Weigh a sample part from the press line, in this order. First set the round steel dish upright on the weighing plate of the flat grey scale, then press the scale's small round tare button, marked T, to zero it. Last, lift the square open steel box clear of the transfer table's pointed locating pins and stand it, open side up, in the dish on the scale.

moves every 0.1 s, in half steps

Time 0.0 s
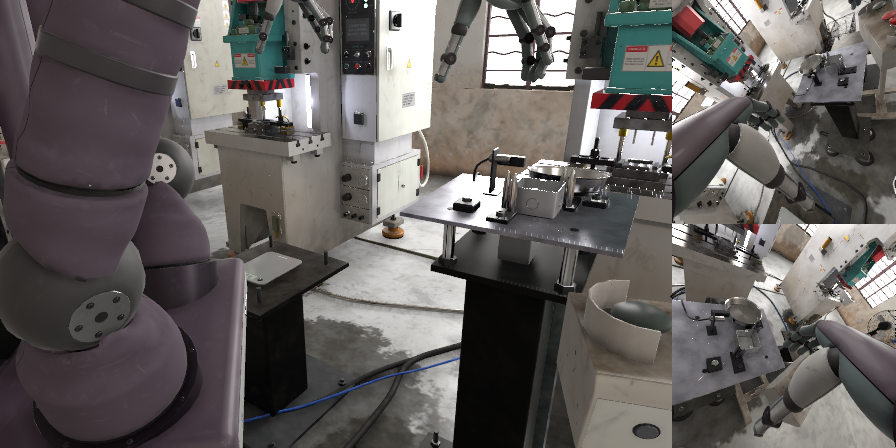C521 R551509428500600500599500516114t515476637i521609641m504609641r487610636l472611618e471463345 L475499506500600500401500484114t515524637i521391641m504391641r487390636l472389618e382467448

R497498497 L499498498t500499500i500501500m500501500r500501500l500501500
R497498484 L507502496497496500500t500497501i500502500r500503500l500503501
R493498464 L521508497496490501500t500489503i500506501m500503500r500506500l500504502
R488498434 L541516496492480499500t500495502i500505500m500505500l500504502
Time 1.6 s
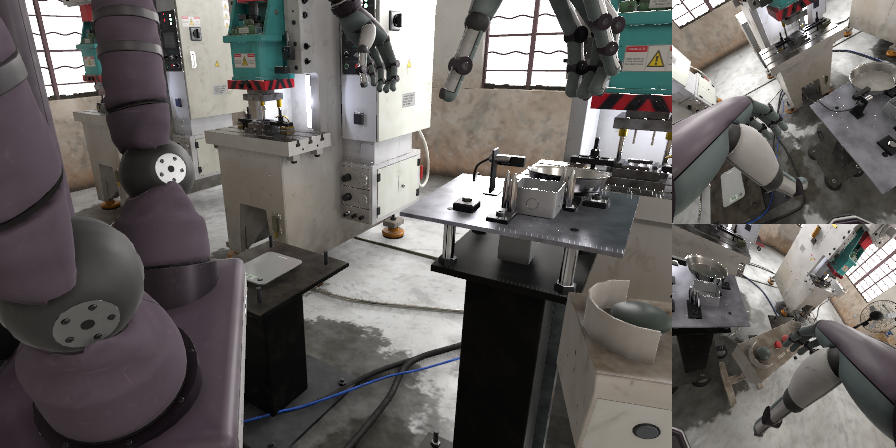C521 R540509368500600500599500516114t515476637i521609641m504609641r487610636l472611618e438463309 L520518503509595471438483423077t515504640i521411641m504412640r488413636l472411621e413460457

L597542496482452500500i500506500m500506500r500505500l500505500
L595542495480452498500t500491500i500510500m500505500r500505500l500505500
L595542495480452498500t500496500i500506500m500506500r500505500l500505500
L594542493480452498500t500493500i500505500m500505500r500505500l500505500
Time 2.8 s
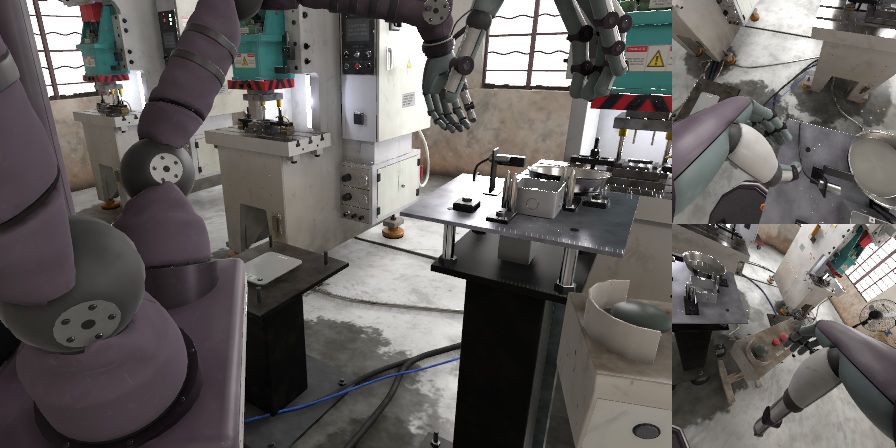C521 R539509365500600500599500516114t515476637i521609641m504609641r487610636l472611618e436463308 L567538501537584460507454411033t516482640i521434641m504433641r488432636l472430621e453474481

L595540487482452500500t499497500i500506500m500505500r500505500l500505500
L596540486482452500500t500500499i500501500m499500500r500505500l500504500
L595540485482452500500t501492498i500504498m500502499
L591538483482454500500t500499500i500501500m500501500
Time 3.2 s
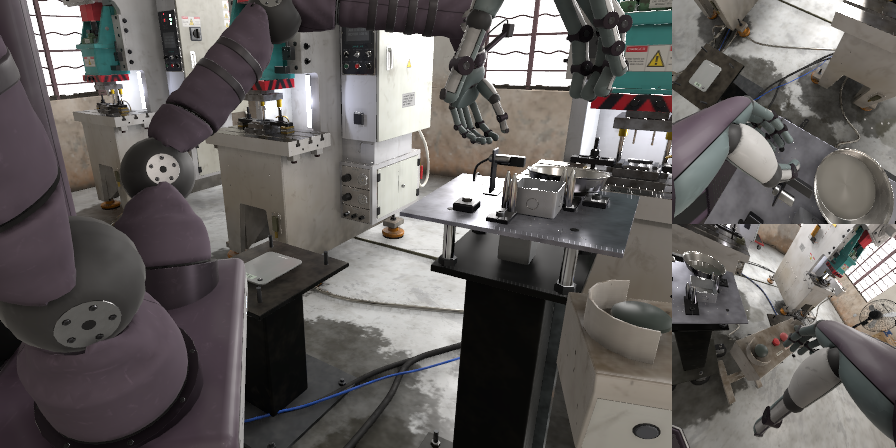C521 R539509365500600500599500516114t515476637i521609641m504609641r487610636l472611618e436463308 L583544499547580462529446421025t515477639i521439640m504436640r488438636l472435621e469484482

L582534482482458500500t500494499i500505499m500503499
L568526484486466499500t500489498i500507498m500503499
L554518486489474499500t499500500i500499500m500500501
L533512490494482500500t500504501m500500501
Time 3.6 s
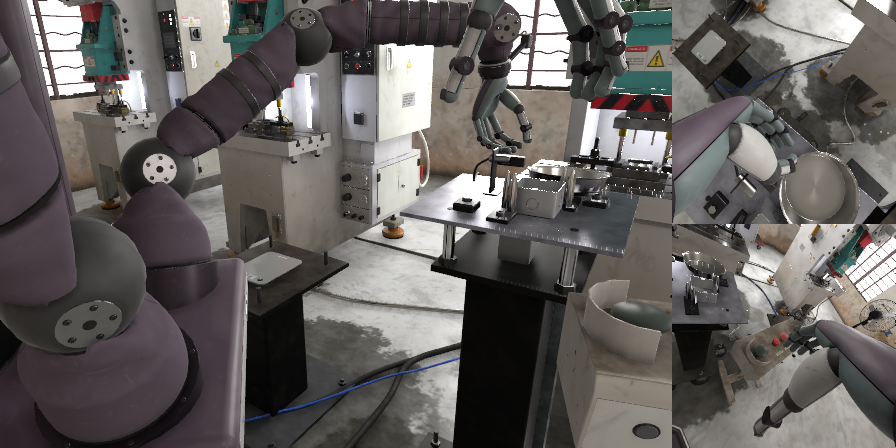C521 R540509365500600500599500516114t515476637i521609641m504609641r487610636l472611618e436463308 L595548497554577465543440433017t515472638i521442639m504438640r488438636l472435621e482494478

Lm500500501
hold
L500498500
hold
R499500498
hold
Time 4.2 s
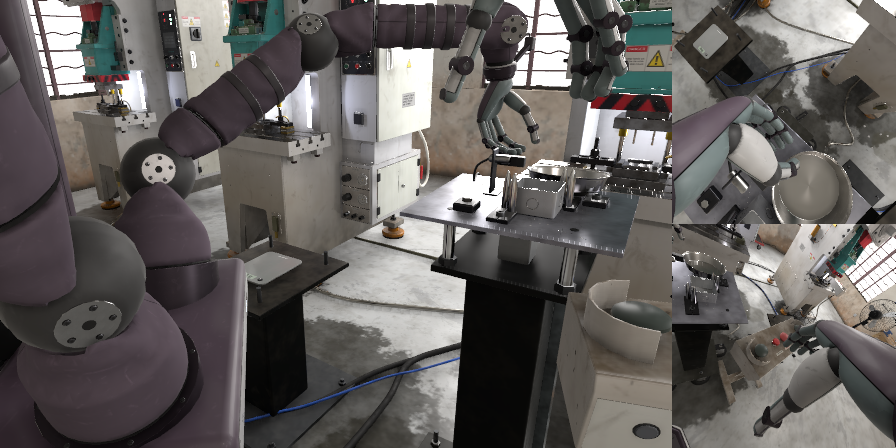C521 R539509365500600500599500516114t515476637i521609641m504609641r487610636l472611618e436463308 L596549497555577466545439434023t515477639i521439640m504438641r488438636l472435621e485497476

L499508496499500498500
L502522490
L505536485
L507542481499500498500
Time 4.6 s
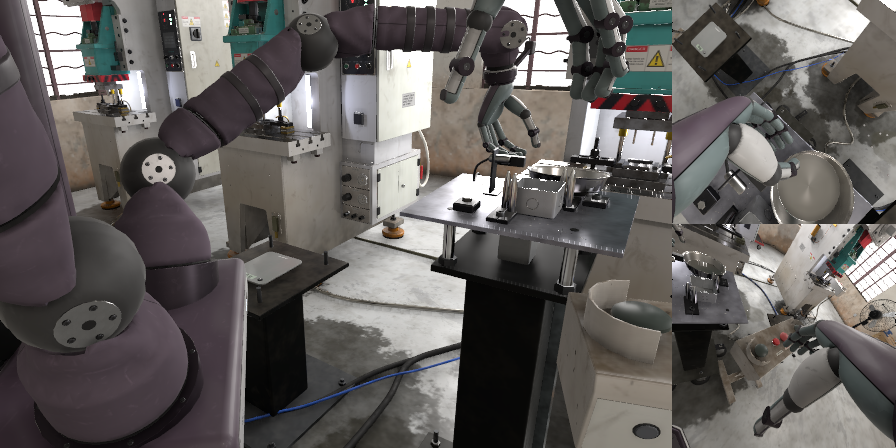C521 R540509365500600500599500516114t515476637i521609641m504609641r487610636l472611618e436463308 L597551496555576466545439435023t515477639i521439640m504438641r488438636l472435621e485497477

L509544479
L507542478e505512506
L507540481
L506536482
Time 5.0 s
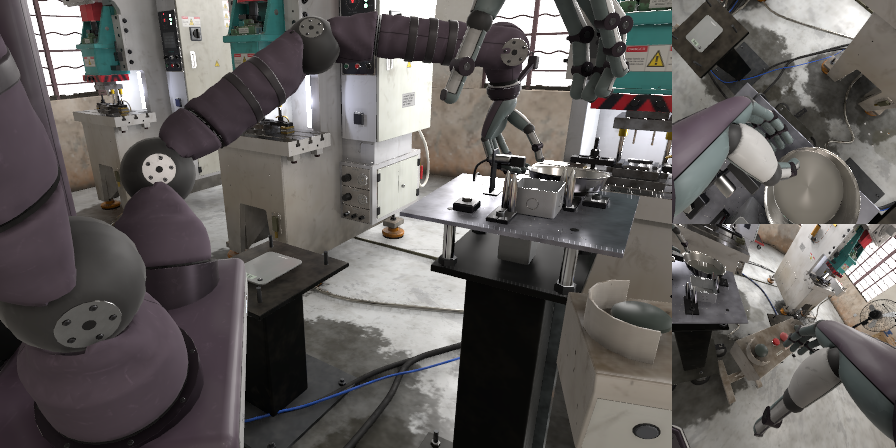C521 R540509365500600500599500516114t515476637i521609641m504609641r487610636l472611618e436463308 L598559492555576466544438435023t515477639i521439640m504438641r488438636l472435621e486498477

L504526486
hold
L499506496
Lt500499500m500501500r500501500l500501500
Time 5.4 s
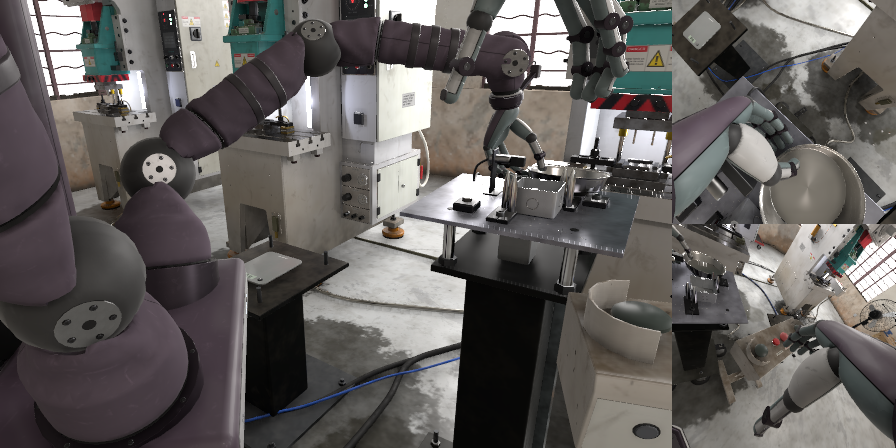C521 R540509365500600500599500516114t515476637i521609641m504609641r487610636l472611618e436463308 L599562491555576466544438435023t515477639i521439640m504438641r488438636l472435621e486499478

Lt500495500i500504500m500505500r500505500l500505500
Lm500505500l500505500
Lt500496500i500504500m500505500r500505500l500505500
Lt500496500i500504500m500505500r500505500l500505500
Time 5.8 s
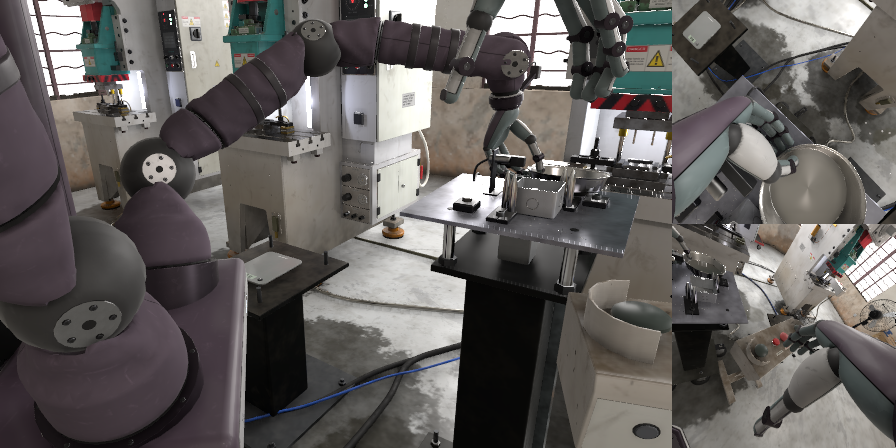C521 R540509365500600500599500516114t515476637i521609641m504609641r487610636l472611618e436463308 L599562491555576466544438435014t515472639i521443640m504443641r488443636l472440621e486499478

Li500504500m500505500r500505500l500505500
Lt500496500i500504500m500505500r500505500l500505500
Lt500496500i500505500m500505500r500505500l500505500
Lt500496500i500505500m500505500r500505500l500505500
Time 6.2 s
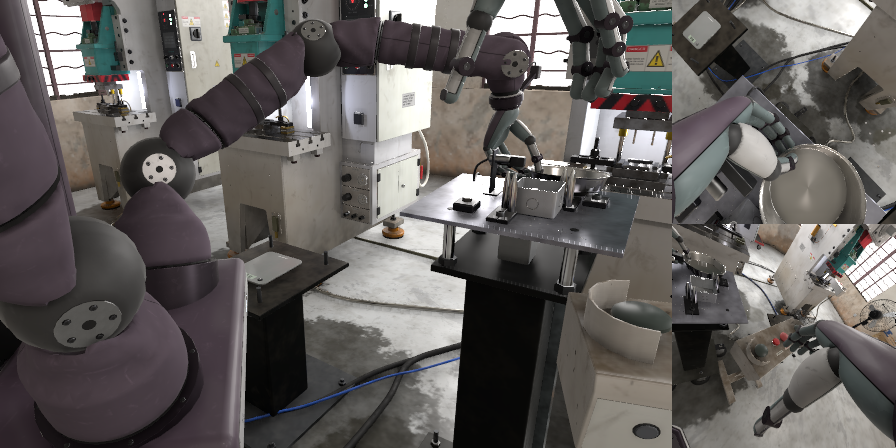C521 R540509365500600500599500516114t515476637i521609641m504609641r487610636l472611618e436463308 L599562491555576466544438435004t515468639i521448640m504450641r488449636l472446621e486499478

Lt500496500i500505500m500505500r500505500l500505500
Lt499500500i500501500m500501500r500505500l500505500
Lt501489496i499505497m500503497
Lt502479492i499510495m500506496
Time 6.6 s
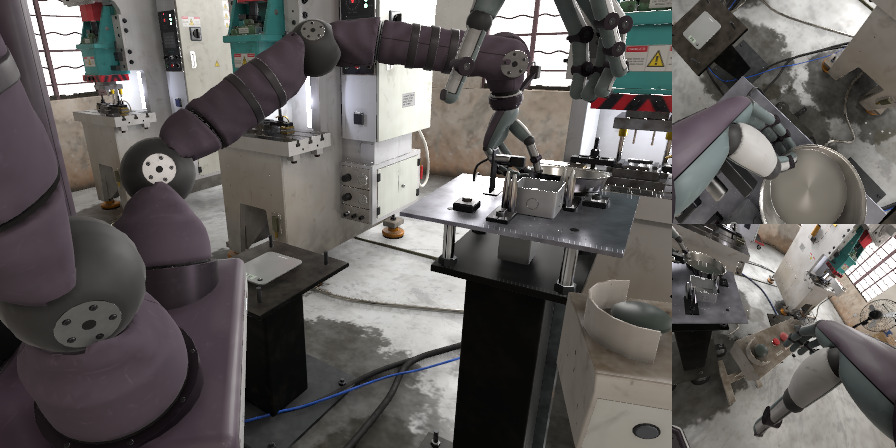C521 R540509365500600500599500516114t515476637i521609641m504609641r487610636l472611618e436463308 L599562491555576466544438435000t515466639i521451640m504452641r488455636l472453621e486499478

Lt503472489i499514493m501508495
Lt502474490r501504498
Lm501509496l500501500
Lm500510495
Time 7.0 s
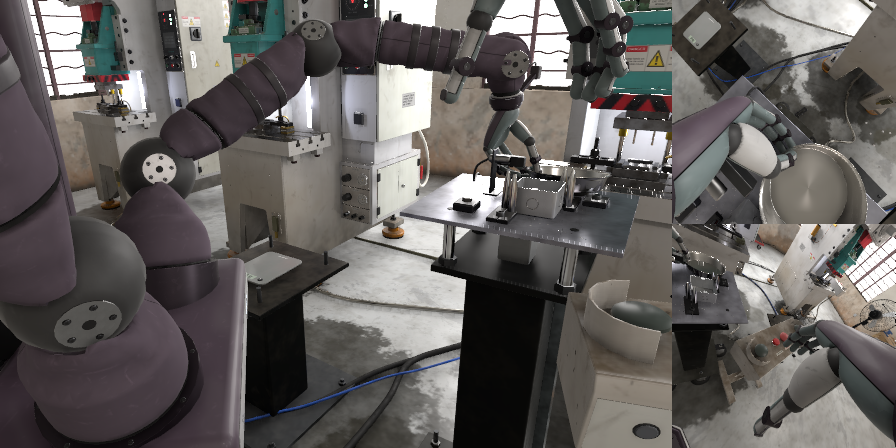C521 R540509365500600500599500516114t515476637i521609641m504609641r487610636l472611618e436463308 L599563491555576466545439435000t516465639i522451640m504451641r488456636l472454621e487499477

hold
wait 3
L497494500
L496492498
hold
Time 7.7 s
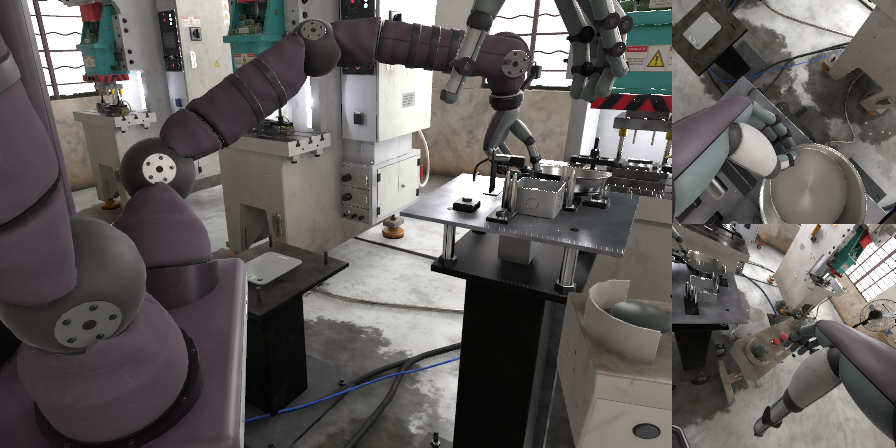C521 R540509365500600500599500516114t515476637i521609641m504609641r487610636l472611618e436463308 L599562491555576466545439435000t516465639i522451640m504451641r488456636l472454621e487499477

hold
hold
L503480500
L510462502
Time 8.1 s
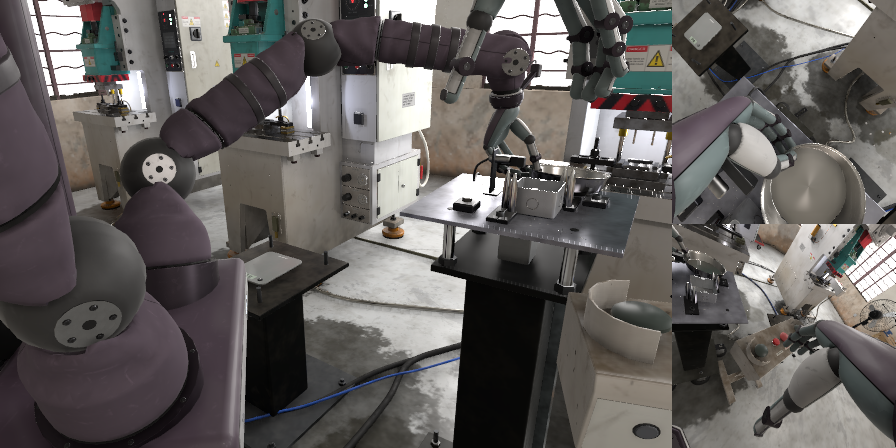C521 R540509365500600500599500516114t515476637i521609641m504609641r487610636l472611618e436463308 L599561491555576466545439435000t516465639i522451640m504451641r488456636l472454621e486499477

L514444504
L512432505
L503422510
L493412514t503474489
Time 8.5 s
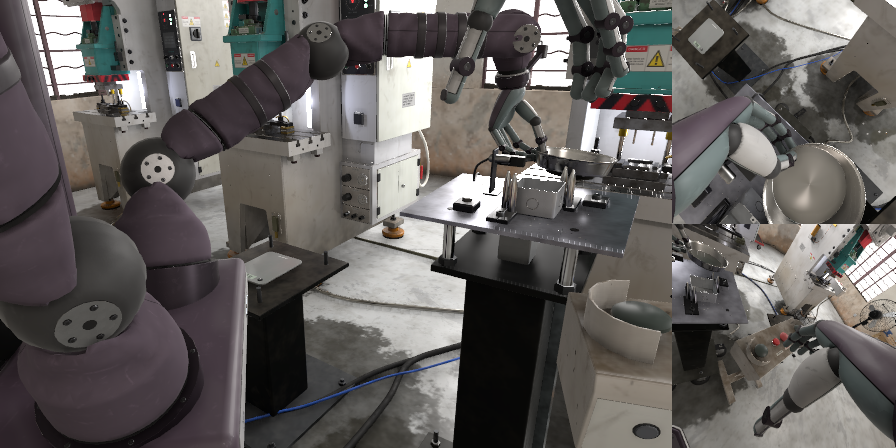C521 R540509365500600500599500516114t515476637i521609641m504609641r487610636l472611618e436463308 L601551492555576466545439435000t516465639i522451640m504451641r488457635l472454621e489500474

L482410518
L473416521
L473428518
L476444515
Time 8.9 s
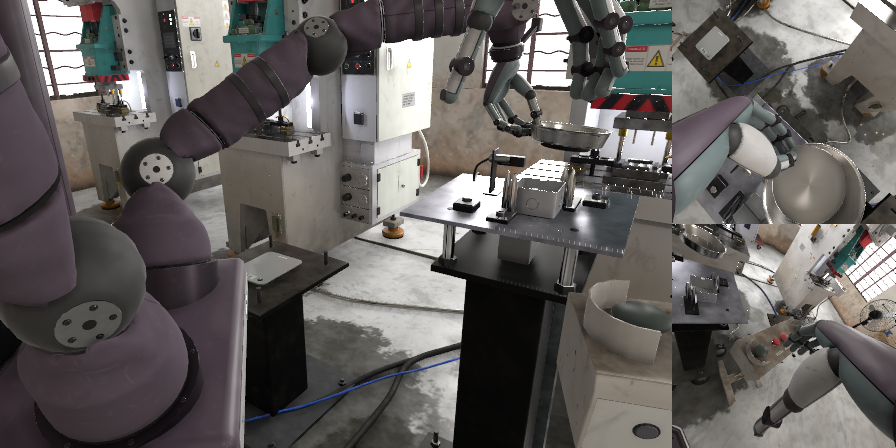C521 R539509365500600500599500516114t515476637i521609641m504609641r487610636l472611618e436463308 L598539495555576466545439435000t516465639i522451640m504451641r488457635l472454621e489498472

L484464509
hold
hold
L497494500
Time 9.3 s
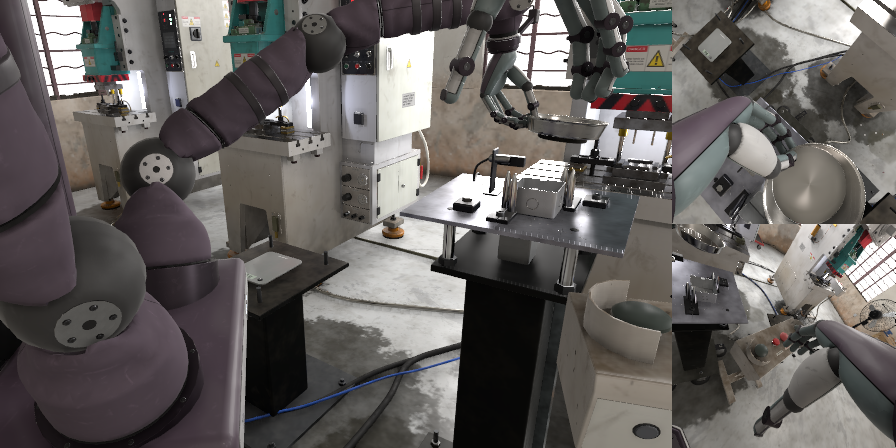C521 R540509365500600500599500516114t515476637i521609641m504609641r487610636l472611618e436463308 L597536496555576466545439435000t516465639i522451640m504451641r488457635l472454621e488497472

hold
hold
L481496511499498498500
L458498525499494498500
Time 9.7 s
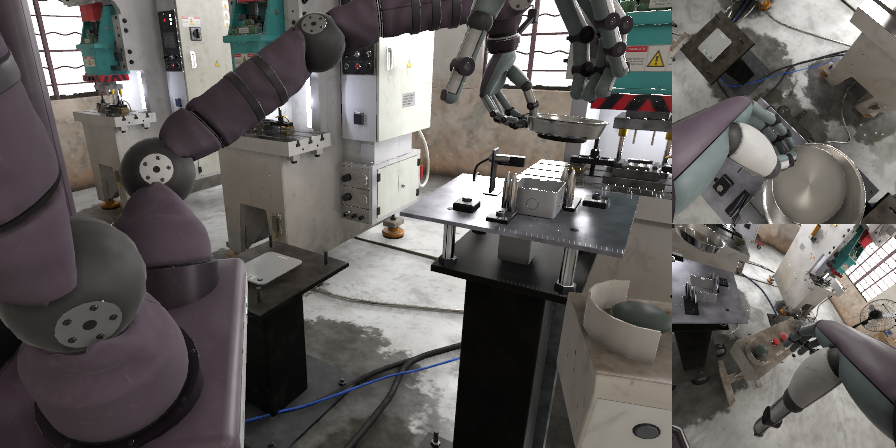C521 R540509365500600500599500516114t515476637i521609641m504609641r487610636l472611618e436463308 L595536497555576466545439435000t516465639i522451640m504451641r488457635l472454621e486495474

L427498547499488498500e422448554
L403500562500484500500e403438556
L387504574500482500500e392436553
L378510579500480500500
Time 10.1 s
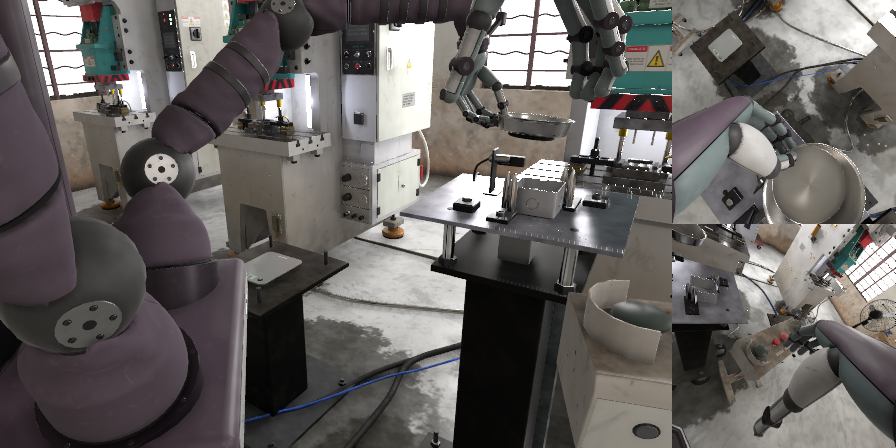C521 R539509365500600500599500516114t515476637i521609641m504609641r487610636l472611618e436463308 L582536507558576471550439439000t516465639i522451640m504451641r488457635l472454621e474488480

L375518581500480500500
L373524582501478502500
L375530581500478503500
L376534580500478503500
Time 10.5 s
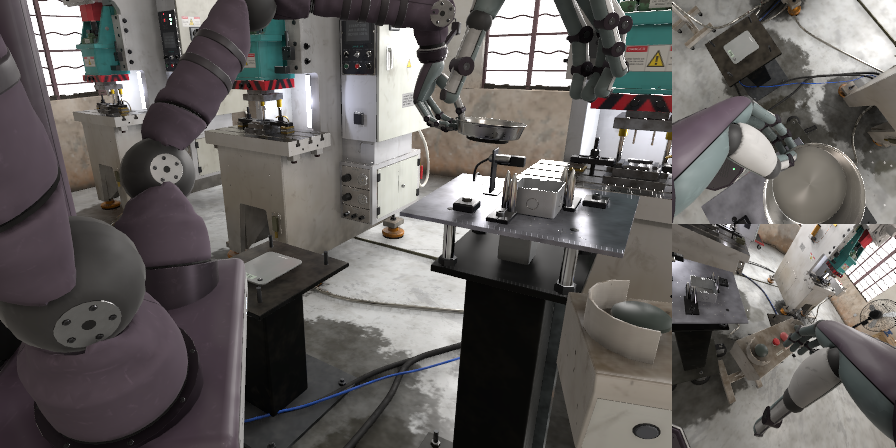C521 R540509365500600500599500516114t515476637i521609641m504609641r487610636l472611618e436463308 L563541520560577479557440445000t516465639i522451640m504451641r488457635l472454621e458479484

L376538580500478503500t503473489i497514494m501511495r500501500
L376542577501478502500
L379548577501478502500
L381554576501478502500
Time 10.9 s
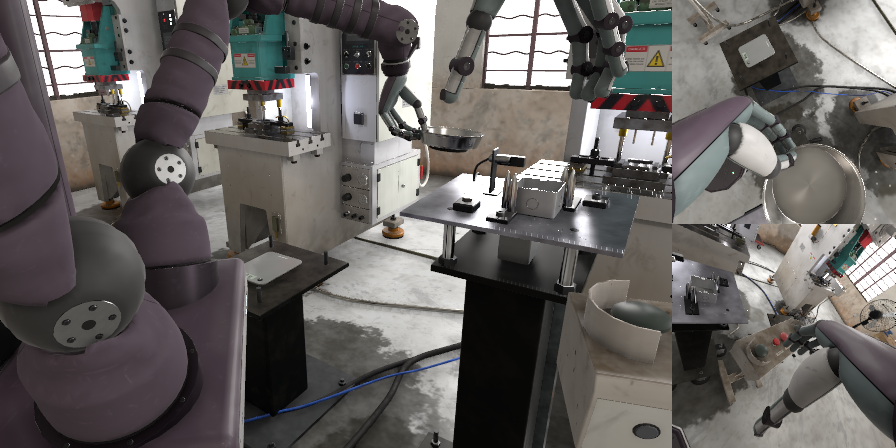C521 R539509365500600500599500516114t515476637i521609641m504609641r487610636l472611618e436463308 L544548533562578486564441451000t516465639i521452640m504451641r488457636l472454621e446474483

L385560575501478502500
L385564575501478502500
L387568574500478500500
L388572572500478500500
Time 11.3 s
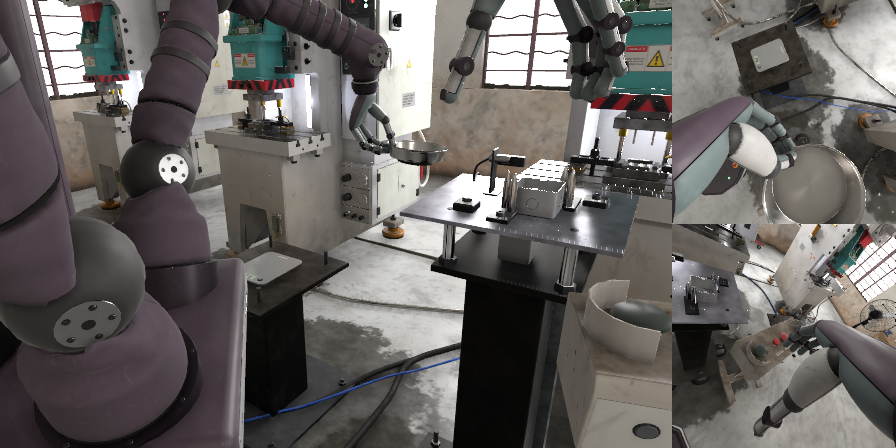C521 R540509365500600500599500516114t515476637i521609641m504609641r487610636l472611618e436463308 L527559545562578494570442459000t516465639i521452640m504451641r488457636l472454621e440472483

L390574571500478500500
L391576570501478502500
L391576570501478502500e483510523
L393578568501478502500
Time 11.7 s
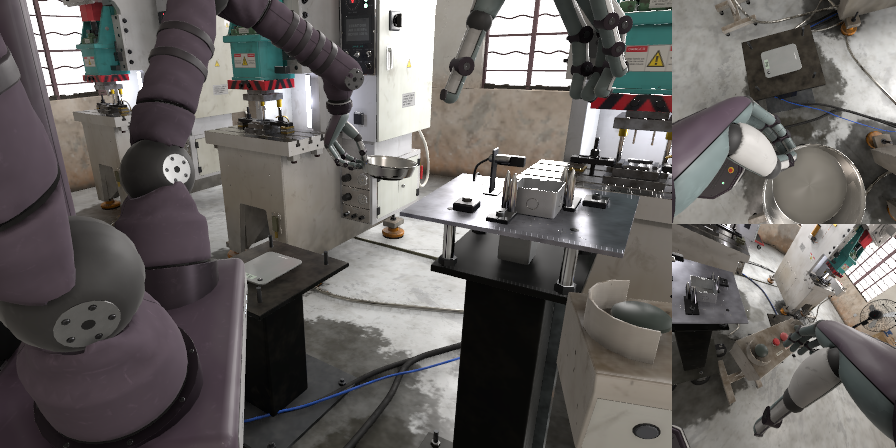C521 R540509365500600500599500516114t515476637i521609641m504609641r487610636l472611618e436463308 L508573559561579503576443468000t516465639i521452640m504451641r488457636l472454621e436473487

L393578568503478500500
L393578568503478500500
L392576571503478500500
L391576570501478502500
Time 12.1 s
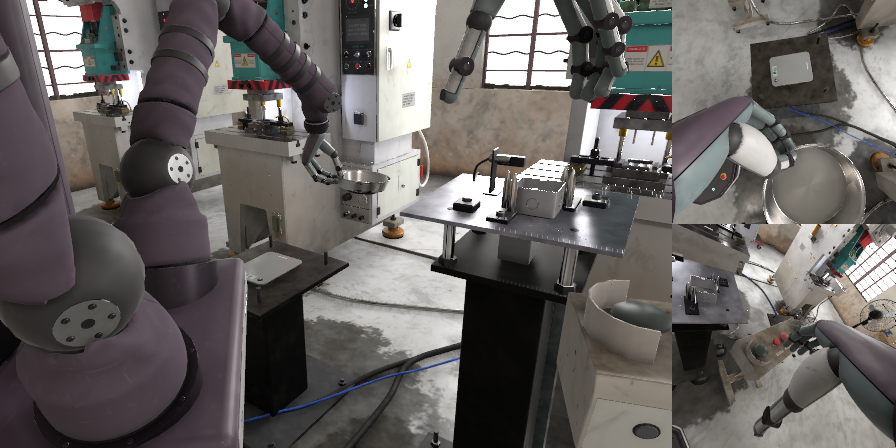C521 R540509365500600500599500516114t515476637i521609641m504609641r487610636l472611618e436463308 L494584569560579510579443476000t516465639i521452640m504451641r488457636l472454621e435475490

L390574571501478502500
L391576570501478502500
L391576570502478499500
L393576568502478499500
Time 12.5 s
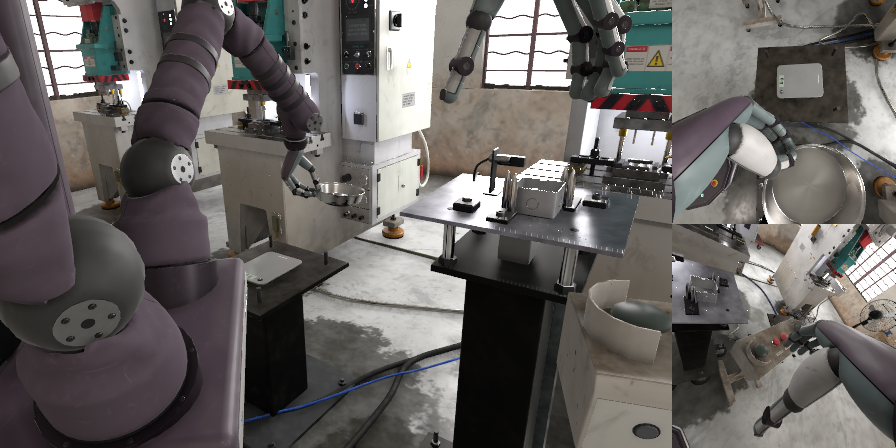C521 R540509365500600500599500516114t515476637i521609641m504609641r487610636l472611618e436463308 L477597581558580517582444485000t516465639i521452640m504451641r488457636l472454621e436481497

L393578568503478500500e490552553
L393578568503480500500e489558554
L394580567503480500500e486564557
L395582569503480500500e484570556
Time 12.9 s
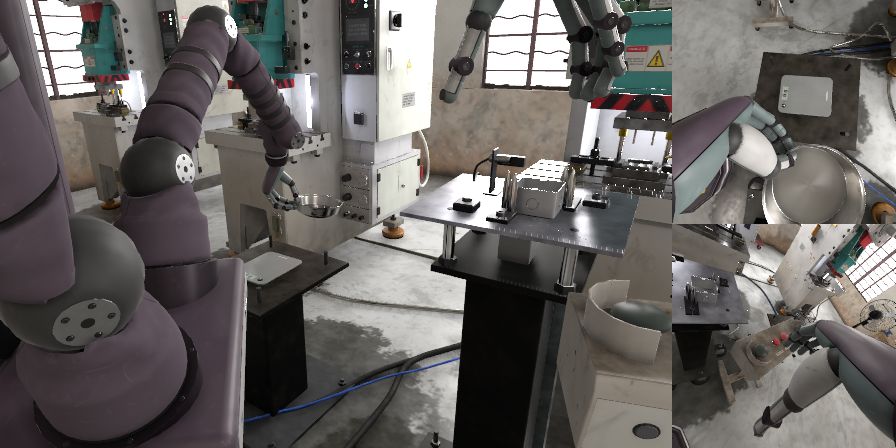C521 R539509365500600500599500516114t515476637i521609641m504609641r487610636l472611618e436463308 L461610592555580524583445494000t516465639i521452640m504451641r488457636l472454621e434490505

L397584567503480500500e483578557
L400586568503480500500e480586557
L401588566503480500500i498512494m501511493r500502499e476592555
L403590565503482500500e473598552
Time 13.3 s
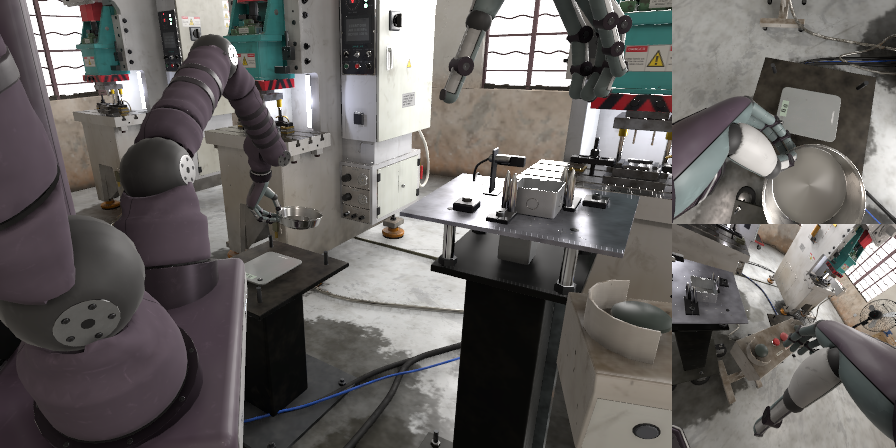C521 R539509365500600500599500516114t515476637i521609641m504609641r487610636l472611618e436463308 L445624604551580530584446502000t516465639i520452640m504451641r488457636l472454621e432503514

L409590560501484502500e471600549
L415588554501486502500e471602543
L421586549502486499500e470604536
L424588547502488499500e469610532
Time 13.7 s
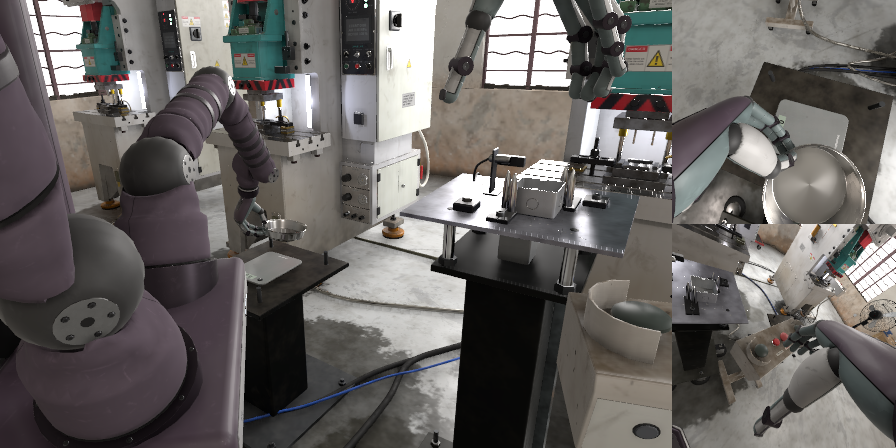C521 R539509365500600500599500516114t515476637i521609641m504609641r487610636l472611618e436463308 L432639613548581534584446508000t516465639i520452640m504452640r487457636l472454621e427519522

L430592544502490499500e470618526
L436594542503490500500e470624520
L442598537e471630512
L451594532502494499500
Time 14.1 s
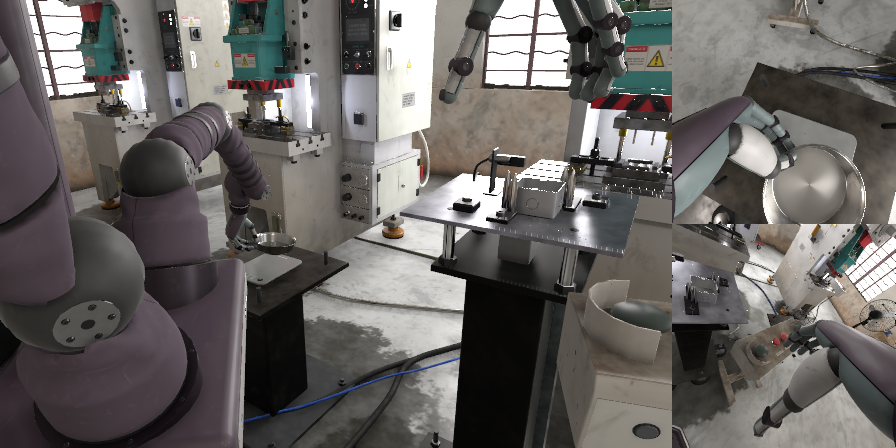C521 R539509365500600500599500516114t515476637i521609641m504609641r487610636l472611618e436463308 L422655620546581537584447512000t516465639i520452640m504452640r487457636l472454621e423538525

L461580523502496499500
L472560513
L481536506t502473488i500511495m501511494
hold
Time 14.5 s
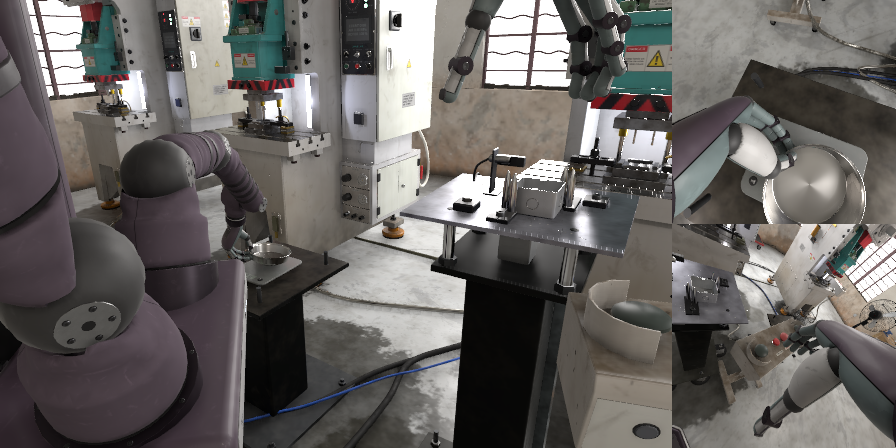C521 R539509365500600500599500516114t515476637i521609641m504609641r487610636l472611618e436464308 L417664623546581537583446513000t516465639i520452640m505451640r487457636l472454621e420554525

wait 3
L500496500502500499500
hold
hold
L499500498
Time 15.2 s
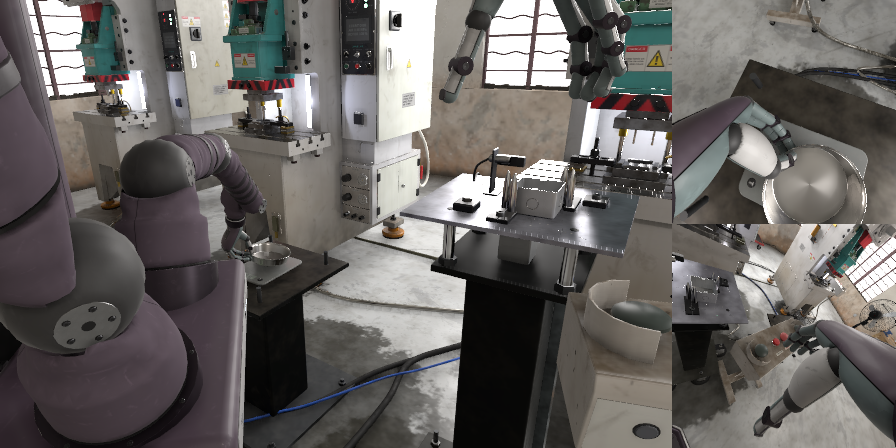C521 R539509365500600500599500516114t515476637i521609641m504609641r487610636l472611618e436464308 L417665623546580538583446513000t516465639i521452640m505451640r487457636l472454621e420556525

L499506498
L497510500
L497512500502500499500
L498510501
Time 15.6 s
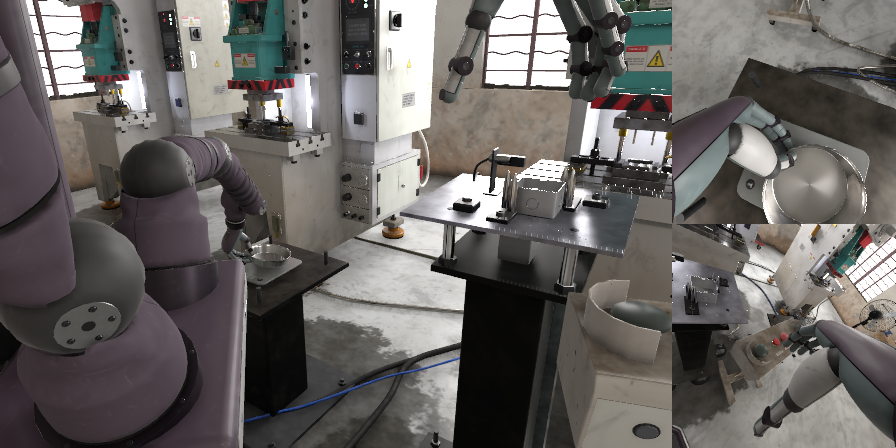C521 R539509365500600500599500516114t515476637i521609641m504609641r487610636l472611618e436464308 L417667623546580538583446513000t516465639i521452640m505451640r487457636l472454621e421559525

L498508501
L500508500
L499510498
L499510498
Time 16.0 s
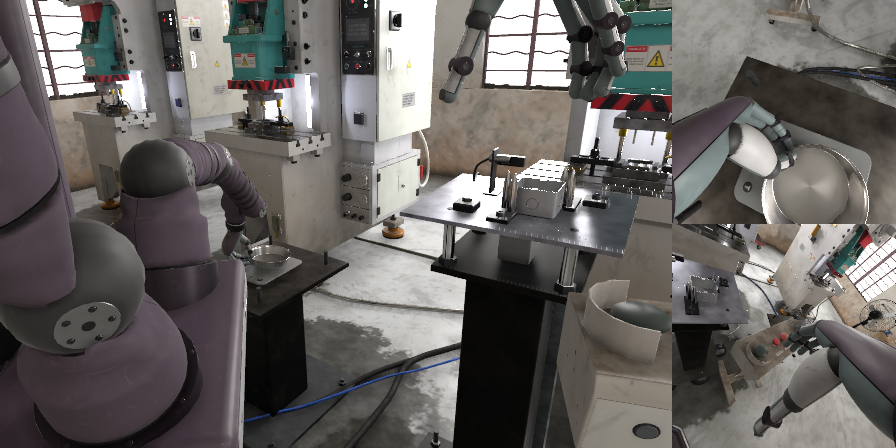C521 R539509365500600500599500516114t515476637i521609641m504609641r487610636l472611618e436464308 L417669624546580538583446513000t516465639i521452640m505452640r487457636l472454621e421562524

L499510498
L500510497
L500510497
L500510497
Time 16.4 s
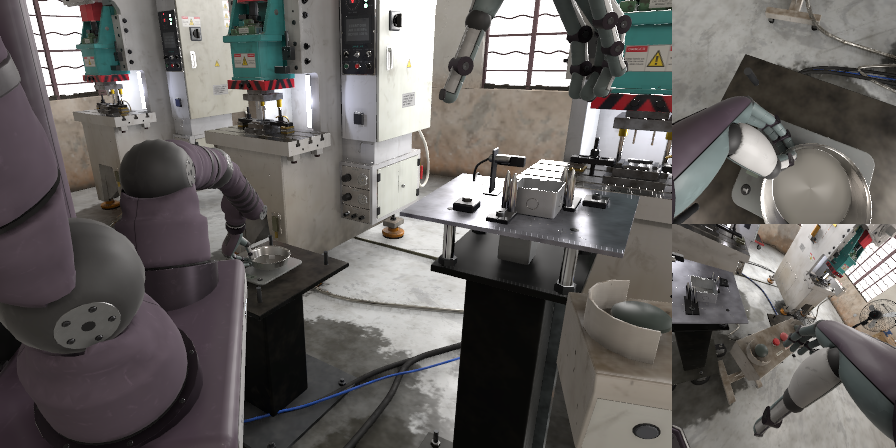C521 R539509365500600500599500516114t515476637i521609641m504609641r487610636l472611618e436464308 L417670623546580538583446513000t516464639i521451640m505452640r487457636l472454621e421565524

L500510497
L500496497m500510495r501502499
hold
hold
